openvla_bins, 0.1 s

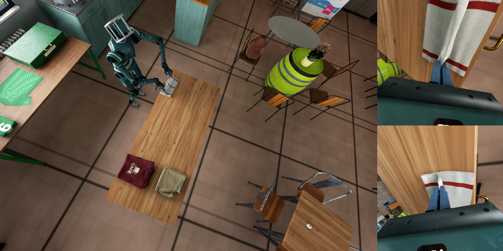R -333 -473 2159, 40 49 78, -85 -12 51, 3. L -243 -700 2256, 39 49 78, -85 -12 51, 2. Base. Camera 2724, 15 -34 -93

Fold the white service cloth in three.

123 128 132 127 129 128 0 123 128 132 128 128 128 2 128 128 128
